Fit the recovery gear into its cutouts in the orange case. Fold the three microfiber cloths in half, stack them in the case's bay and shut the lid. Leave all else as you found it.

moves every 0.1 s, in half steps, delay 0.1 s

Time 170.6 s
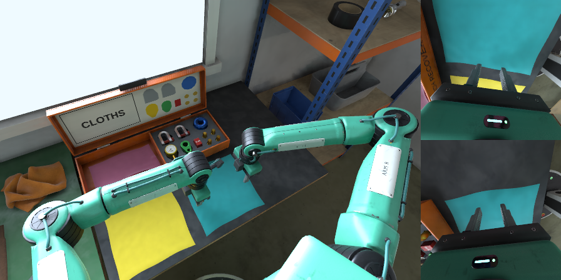C553 R543702358500600500548500412044e631618351 L499702334500600500548500412044e418649289

R502512498 L500514498
R502520498 L500522498
R500524498 L500526500
R500526498 L500528500
R500526496e489506507 L500526500
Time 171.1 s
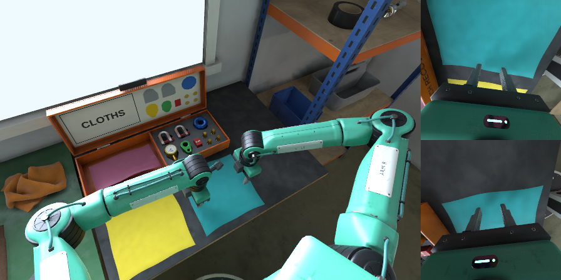C553 R543707358500600500548500412044e630620351 L499707334500600500548500412044e418652289

R500520496e490504505 L500520498
R500512498e494504503 L500514498e502506500
R500504498e498502502 L500506498
hold
hold
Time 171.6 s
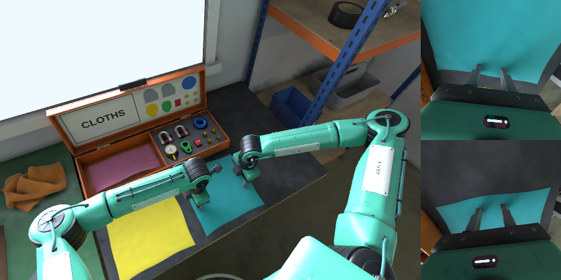C553 R543711358500600500548500412044e629621352 L499711334500600500548500412044e418653289

hold
R500500498500500500494 L500502498500500498493
hold
L500502498500500500500
hold
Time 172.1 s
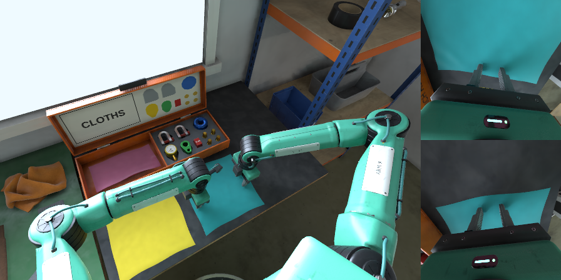C553 R543711358500600500548500412039e629621352 L499711334500600500548500412037e418654289

R500500498500500500495 L500502496500500500496
hold
hold
hold
R500500498500500500495 L500502498500500500494
hold
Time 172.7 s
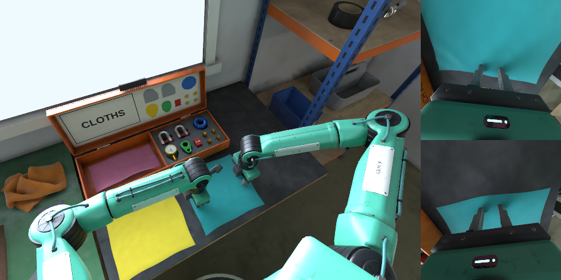C553 R543711358500600500548500412034e629621352 L499711334500600500548500412034e418654289

hold
hold
R500500498500500500494 L500502498500500500495
hold
hold
hold
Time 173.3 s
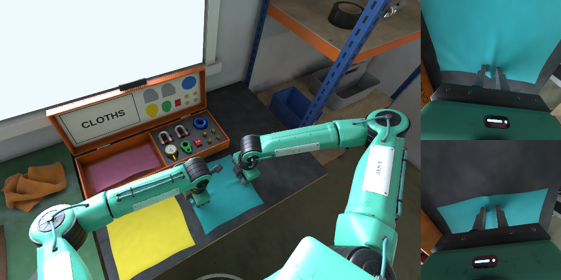C553 R543711358500600500548500412024e629621352 L499711334500600500548500412024e419653289

R500500498500500500495 L498502498500500498494
hold
hold
hold
R500500498500500500495 L500504496500500500495
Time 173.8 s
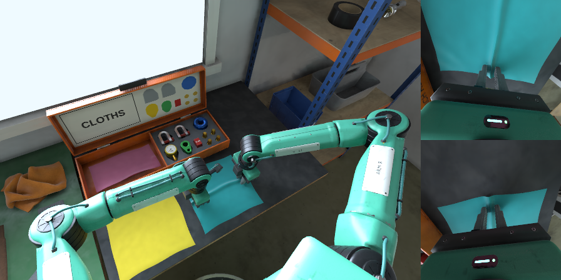C553 R543711358500600500548500412019e629621352 L499711334500600500548500412018e418654289

hold
hold
hold
R500500498500500500495 L500502496500500500495
hold
hold
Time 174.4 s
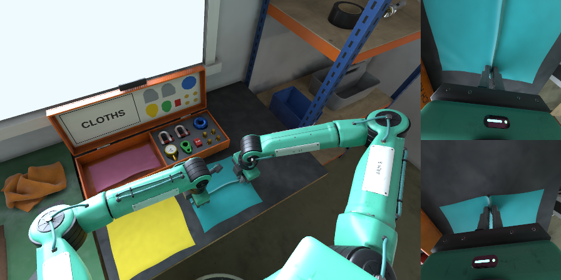C553 R543711358500600500548500412008e629621352 L499711334500600500548500412008e418654289

hold
R500500498500500500497 L498502498500500500497
hold
R500500498502500500505 L498502496500500500505
hold
R500500498500500500497 L498502498500500500497
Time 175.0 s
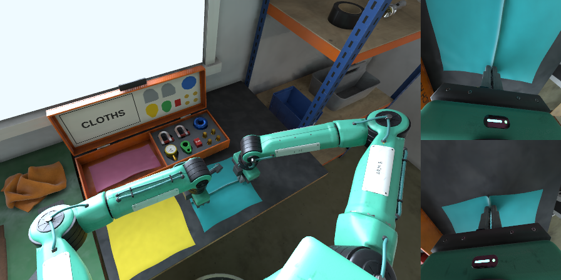C553 R543711358500600500548500412005e629621352 L499711334500600500548500412005e418654289

L500504498500500500497
hold
hold
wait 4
R500488498 L500492496
R500476498 L500478496
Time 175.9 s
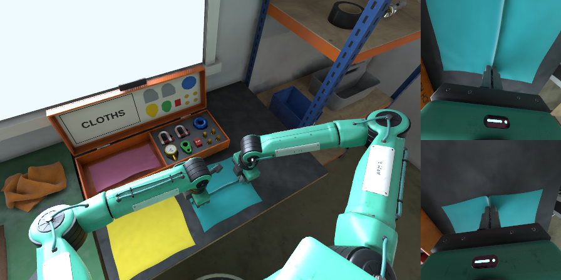C553 R543711358500600500548500412002e629621352 L499711334500600500548500412002e418654289

R500460498 L500460496
R500448496 L500446496
R500440496 L498438496
R498434498e505474491 L498434496
R496426500e501470492 L496430496e498458504
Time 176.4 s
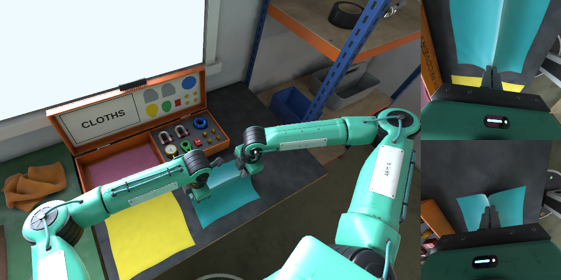C553 R543699358499600500548500412002e632618350 L499699334500600500548500412002e418648289

R494422499e499474494 L494428497
R494428497e497472494 L490430497
R491436495e494476497 L487436495
R487446495 L485446494
R483458496 L483458492
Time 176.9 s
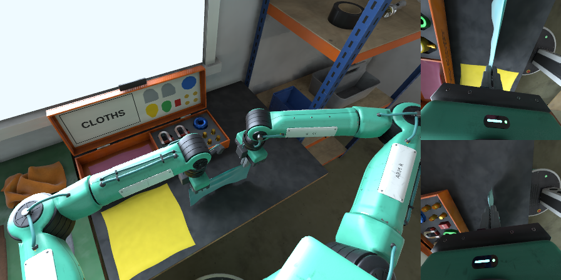C553 R541680358499600500548500412002e633610347 L497680334500600500548500412002e416638290

R476466497 L475466493
R465470496502500500500 L465470494502500502500
R455474495504500502500 L453472493
R445474494504500502500 L445472492504500502500
R437474495506500501500e440472520 L437472493504498504500
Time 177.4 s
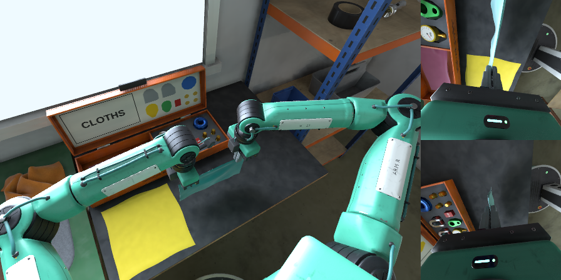C553 R532671357499600501548502412002e626605350 L488671332500600502548501412002e410633286

R433476493506498503500e435468517 L431474495505498506500
R427476496506498503500 L425478496506500503500
R423478496506500503500 L421480498506500503500
R417480499508500503500 L417482499507498505500
R418482501509498505500 L415484499507498505500
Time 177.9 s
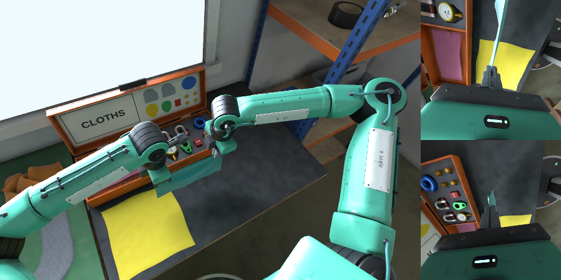C553 R512665356496600507548508413002e609597355 L468665332497600507548508413002e398630275

R418484501509498505500 L418484501507498505500
R422486502509500505500e422484504 L420486502509498505500e465490451
R422490504509498505500e424484502 L422488502509500505500
R424492508509498505500 L426490504509500505500
R429494513509500505500 L433492509509498505500
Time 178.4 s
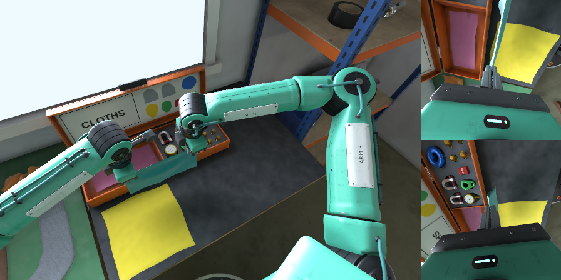C553 R490661357492599514549516414002e588592356 L446662333493599515549516414002e387628261

R433494517511500505500 L437494513509498505500
R440496522511500505500 L442496518509500505500
R442498526511500505500 L442500522509500505500
R443500530511500507500 L441500528509500507500
R439502536513500507500 L437498535511500509500
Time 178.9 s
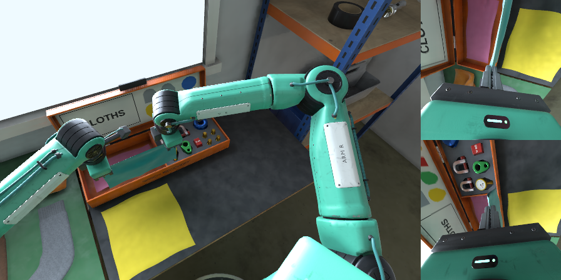C553 R472660363488597522548525416002e572592356 L429662338489597522548525416002e382629253

R436504543513500507500 L436498539513500509500
R436506545513500507500e443512494 L434500541515500506500
R437506549515500508500e445512492 L436502545513500507500
R441504550515500508500 L441504546513500509500
R447504550513500507500 L446506546513500509500
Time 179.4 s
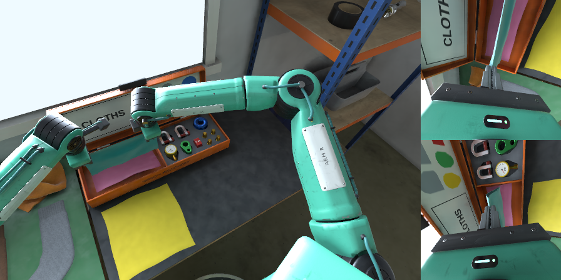C553 R454662375482593532546537419002e558595355 L410662350483593533546537419002e381630250

R453506547513500507500 L452506543511498507500e503506506
R462508542511500505500 L462506540509498505500e507502513
R474512537509500505500 L472506537509500505500
R483524534506500503500 L481520532
R489536529506500501500 L489534527504500504500
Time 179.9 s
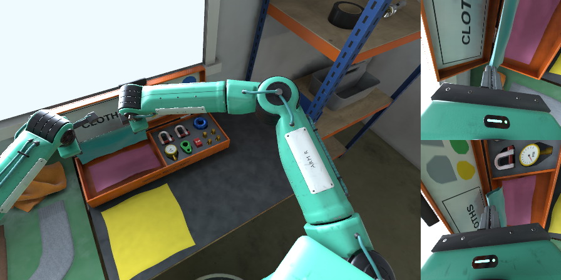C553 R443664386478589540544545423002e547599353 L399665361479589540544545423002e382632252

R494546523504500502500 L492546521
R498548516 L495550515502500502500
R499540512502500502500 L499538510
R501526508 L501524506
R504512502 L502508502
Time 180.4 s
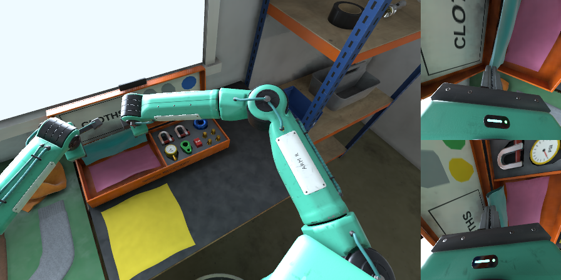C553 R440676391477588541544547424002e543607354 L396677366478588542544547424002e383638254

L504500500
R504498502
hold
hold
hold
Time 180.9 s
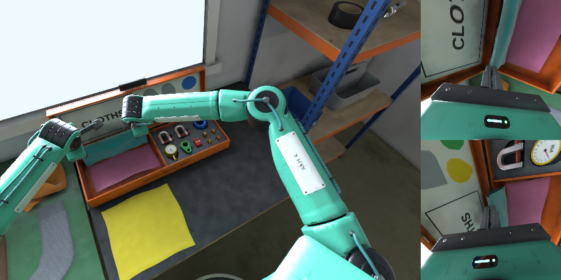C553 R440677391477588542544548424002e543608354 L397678366478588542544547424002e383638254

L502498498
hold
hold
hold
hold
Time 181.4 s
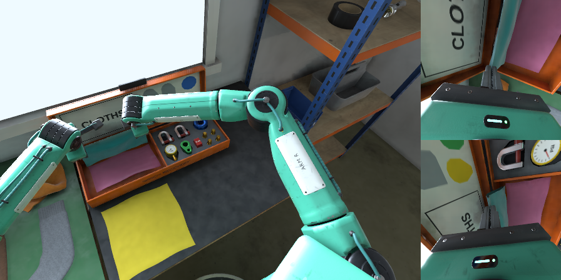C553 R440677391477588542544548424002e543608354 L397678366478588542544547424002e383638254

hold
hold
hold
hold
hold
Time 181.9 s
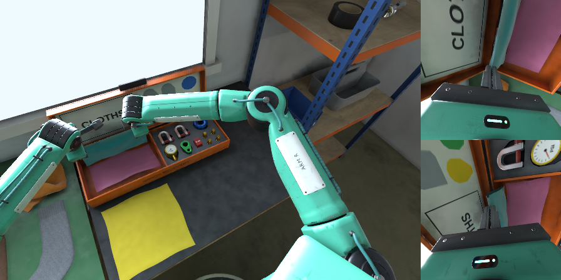C553 R440677391477588542544548424002e543608354 L397678366478588542544547424002e383638254

hold
hold
hold
hold
hold
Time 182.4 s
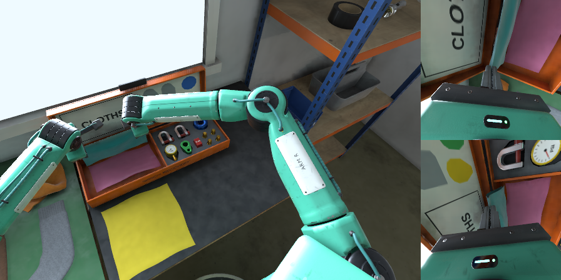C553 R440677392477588542544548424002e543608354 L397678366478588542544547424002e383638254

hold
R504504498 L504502496
R506512495 L503508494
R507518491 L505516491502500500500
R509522489 L507522489
R512526485 L510522485
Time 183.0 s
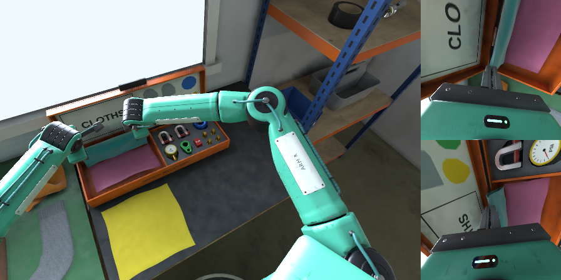C553 R440679391477588542544548424002e543609355 L397680366478588542544548424002e383640253

R514526482 L514522480
R516524476500500498500 L516522476498500500500e495502490
R515520472498500498500 L515520474e495502490
R515520472 L515518474498500500500
R515522474498500498500 L515522474496500498500
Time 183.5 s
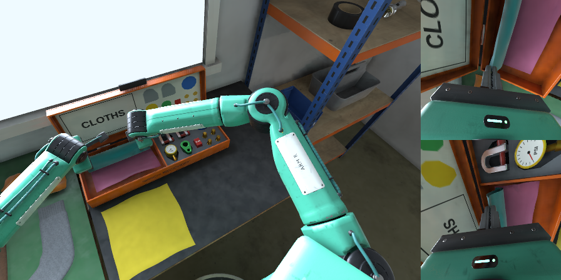C553 R444687385478588541544547423002e545610356 L400687360478588542544547424002e381642249

R514524476 L516522476
R514524478498500498500e498506500 L516522476498500498500
R516522476496500498500 L516522476496500498500
R515520474496500498500 L514522476
R516524476496500498500 L514522476496500498500
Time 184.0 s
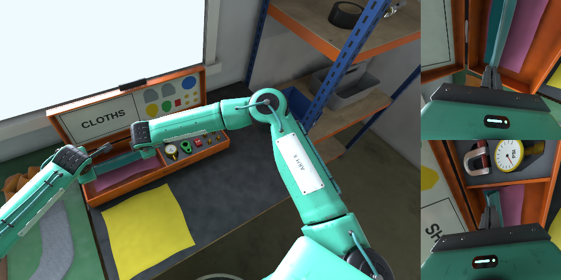C553 R447693379479590539545544422002e546611356 L404693354479590539545544422002e380645246

R516524476496500498500 L516522476
R516524476496500498500 L516522478496500498500
R518524476496500498500 L516524476496500498500
R516522476496500496500 L515524474496500496500
R514522476496500496500 L513524474494500497500
